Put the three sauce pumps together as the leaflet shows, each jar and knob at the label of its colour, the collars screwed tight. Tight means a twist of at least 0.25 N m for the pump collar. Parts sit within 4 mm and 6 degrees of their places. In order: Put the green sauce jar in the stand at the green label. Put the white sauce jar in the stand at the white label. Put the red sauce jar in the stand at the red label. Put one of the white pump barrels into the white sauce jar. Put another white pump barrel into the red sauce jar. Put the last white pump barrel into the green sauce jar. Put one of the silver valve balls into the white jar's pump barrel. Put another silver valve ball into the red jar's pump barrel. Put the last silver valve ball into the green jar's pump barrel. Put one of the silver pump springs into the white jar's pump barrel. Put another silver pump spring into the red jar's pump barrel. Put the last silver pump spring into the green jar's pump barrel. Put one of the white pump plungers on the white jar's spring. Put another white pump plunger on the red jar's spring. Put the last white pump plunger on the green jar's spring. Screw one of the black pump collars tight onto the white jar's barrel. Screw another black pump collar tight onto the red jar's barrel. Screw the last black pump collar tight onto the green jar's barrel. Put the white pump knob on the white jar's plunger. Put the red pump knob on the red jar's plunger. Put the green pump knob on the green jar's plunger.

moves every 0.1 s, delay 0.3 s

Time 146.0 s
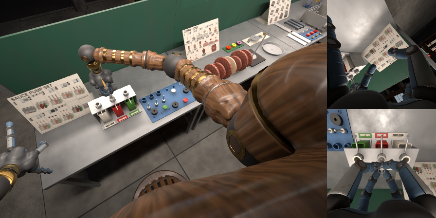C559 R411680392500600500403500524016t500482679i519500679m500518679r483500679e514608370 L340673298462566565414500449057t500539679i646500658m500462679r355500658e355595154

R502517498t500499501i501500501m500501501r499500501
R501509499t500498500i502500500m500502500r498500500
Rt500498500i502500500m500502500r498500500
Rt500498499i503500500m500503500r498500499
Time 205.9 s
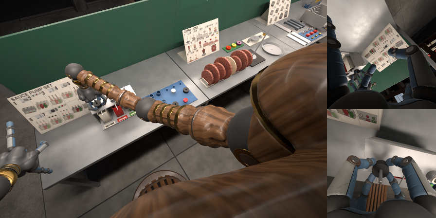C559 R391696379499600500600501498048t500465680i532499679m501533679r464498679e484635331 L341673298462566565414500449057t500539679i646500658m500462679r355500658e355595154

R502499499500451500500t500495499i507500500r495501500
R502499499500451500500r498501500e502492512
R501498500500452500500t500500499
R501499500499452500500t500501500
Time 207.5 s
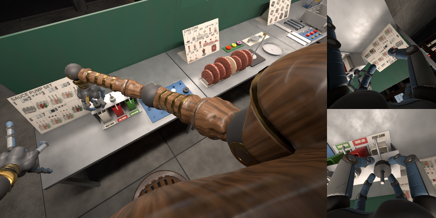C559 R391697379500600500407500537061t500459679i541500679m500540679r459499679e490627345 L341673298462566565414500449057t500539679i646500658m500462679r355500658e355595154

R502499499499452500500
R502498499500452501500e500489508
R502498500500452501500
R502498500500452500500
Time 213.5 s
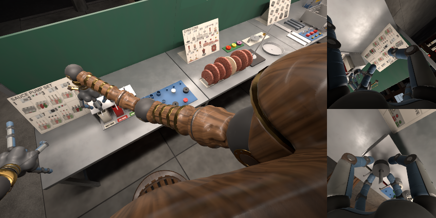C559 R391697379501600500579499562062t500457679i541500678m500539678r459499679e483635330 L341673298462566565414500449057t500539679i646500658m500462679r355500658e355595154

R502499499500452500500
R502499499499452500500
R502499500499452500500e502491512
R502498500500452501500
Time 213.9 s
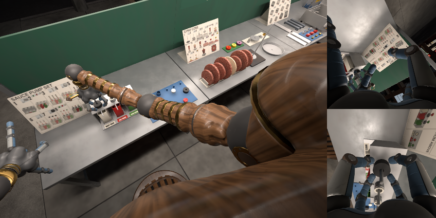C559 R391697379500600501505499600061t500459679i541500679m500540678r459500679e486633334 L341673298462566565414500449057t500539679i646500658m500462679r355500658e355595154

R502498500500452500500
R501499499499452500500
R501499500499453500500
R501499500500453500500
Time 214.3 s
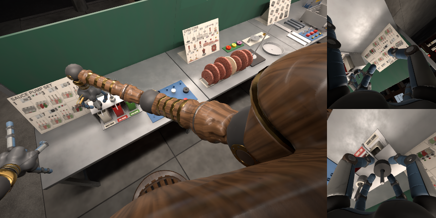C559 R391697379500600501443499582061t500459679i541500679m500540678r459500679e488632339 L341673298462566565414500449057t500539679i646500658m500462679r355500658e355595154

R502499500500452500500
R502499499499452500500e500488510
R501499499499452500500
R502498500500452501500
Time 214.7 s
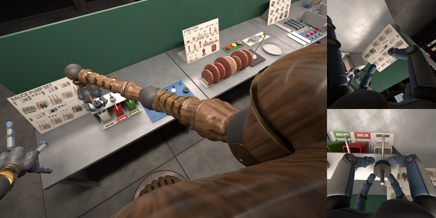C559 R391697379500600500401500512061t500459679i541500679m500540678r459500679e489629342 L341673298462566565414500449057t500539679i646500658m500462679r355500658e355595154

R502499499500452501500
R502498500500452500500
R502498500500452500500
R501499499500452500500
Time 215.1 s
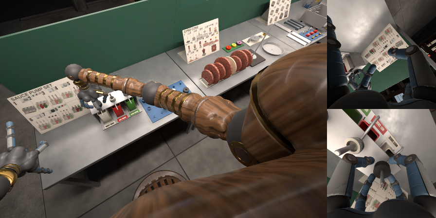C559 R391697379500600500420500440061t500459679i541500679m500540678r459500679e491626346 L341673298462566565414500449057t500539679i646500658m500462679r355500658e355595154

R501499499500452500500
R502499500500453500500e498488507
R502499499500453500500
R502498500499452500500
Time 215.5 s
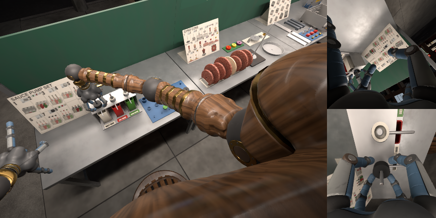C559 R391697379500600500483500401061t500459679i541500679m500540678r459500679e491623349 L341673298462566565414500449057t500539679i646500658m500462679r355500658e355595154

R501498499499451501500t500504500i496500500m500497500r505500499e498482511
R501499499500451501500i495500500m500496500e499470519
R503498500500457500500t500504500i495500500r505500500e497467518
R503498500499476500500t500504500i495500500m500496500r504500500
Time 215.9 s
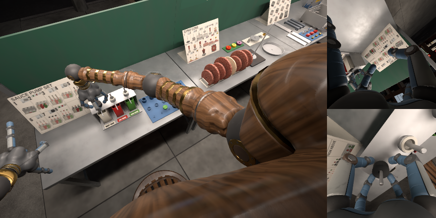C559 R391697379500600500555500416061t500459679i541500679m500540678r459500679e492619352 L341674298462566565414500449057t500539679i646500658m500462679r355500658e355595154

Rt500504500i495500500m500496500r504500500
Rt500504500i495500500r499500500
Rt500499500i495500500m500496501r499500500
R502499499500506500500i495500500m500496501
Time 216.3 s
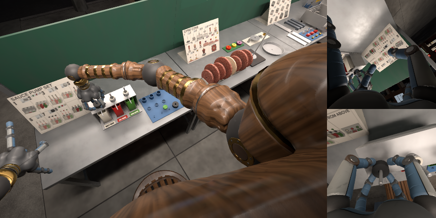C559 R391697379500600500589500454051t500464679i535500679m500536678r464500679e492608359 L341673298462566565414500449057t500539679i646500658m500462679r355500658e355595154

R502499499500524500500i500500499m501495500e497514489
R502499499500540500500t500503499i496501498m500497498r504500498
R502501498500546500500t500507498i491501496m499492496r509500497
R501500499501547500500t500510496i486501494m499488494r514500495
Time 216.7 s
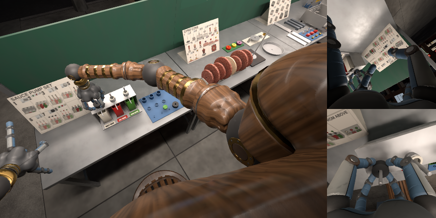C559 R391697379500600500584500445049t500464679i531499680m500532680r463500679e492609359 L341673298462566565414500449057t500539679i646500658m500462679r355500658e355595154

R501499500501548500500t500510496i486500494m499486494r514499495
R501499500500548500500
R501499500500548500500t500508497
R501499501501549500500m499487494e494503494
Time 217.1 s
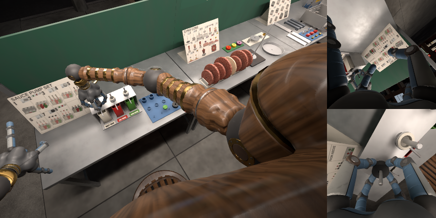C559 R391697379500600500528500404045t500466678i530500678m501532679r465501678e493615356 L341673298462566565414500449057t500539679i646500658m500462679r355500658e355595154

R501499501501549500500
R502499501500549500500
R502499502500549500500
R502499502501548500500
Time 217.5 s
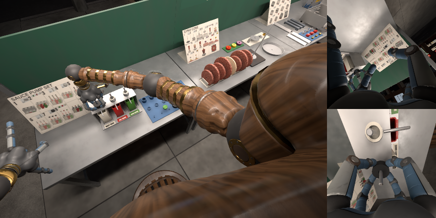C559 R391697379500600500462500407045t500467678i530500678m501532679r465501678e492619353 L341673298462566565414500449057t500539679i646500658m500462679r355500658e355595154

R502499502501548500500e494503494
R503499502500549500500
R503499502500549500500
R504499503500549500500
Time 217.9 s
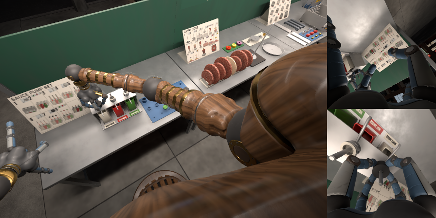C559 R391697378500600500406500467045t500467678i530500679m502532679r465502678e492623350 L341674299462566565414500449057t500539679i646500658m500462679r355500658e355595154

R504499502501549499500i486500494m497485494
R504499502501549499500m496487494r511497495e493501494
R504499501500549500500i485503494m493487495r510494496
R504499501500550500500i485509494m488488495r511489496
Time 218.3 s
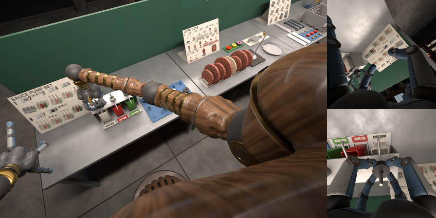C559 R391697379499600499409500542045t500467678i531499679m504532679r466503678e491626347 L341673299462566565414500449057t500539679i646500658m500462679r355500658e355595154

R505499502501550499500i486515494m485488495r511484496
R505499502501551499500m480489495r512486495
R505499501500549500500
R506499502500532500500e496500497
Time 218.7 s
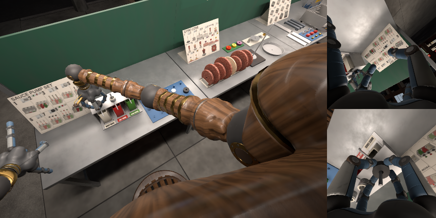C559 R390697378499600499462500592043t500468678i529494678m512530678r466507678e490628343 L341673299462566565414500449057t500539679i646500658m500462679r355500658e355595154

Re497497501
R505500501501504499500
hold
Rt501506497m487486494r511498495
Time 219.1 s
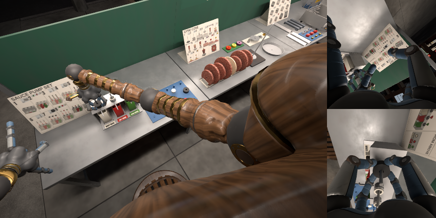C559 R390697379499600499515501599045t500467678i530494679m506532679r466501678e489631340 L341673299462566565414500449057t500539679i646500658m500462679r355500658e355595154

Rt501505498i488507495m493488495r509499496
Rt500502500i496504499m496496499r504499499
Rt500499500i501500500m500501500r499500500
Rt500499500i501501500
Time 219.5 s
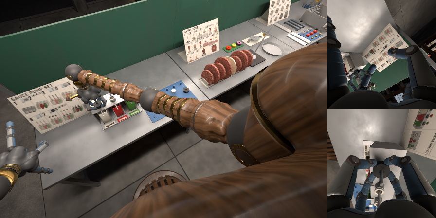C559 R390697379500600500516500599045t500468678i530494679m506533679r466497678e489630341 L341674299462566565414500449057t500539679i646500658m500462679r355500658e355595154

R504500501500499500500t500499500i501502500m499502500r498500500
R503500501500487500500t500498499i501503499m499502500r497500500
R503500501500475499500t500496499i504504499m499506500r494500500
R502500500500480499500t500494500i508505499m497506500r495502501
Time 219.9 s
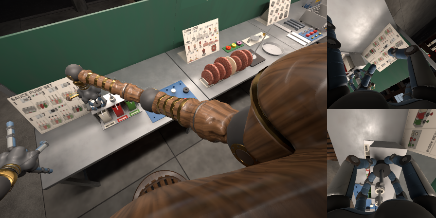C559 R391697379500600500517500599049t500465679i534491679m507534679r466497678e489631341 L341673299462566565414500449057t500539679i646500658m500462679r355500658e355595154

Ri507506499m496505500
Rt500498501i505505500m496502500r499502501
R502498499i501502500m497501500r499501500
R502497499i499500501
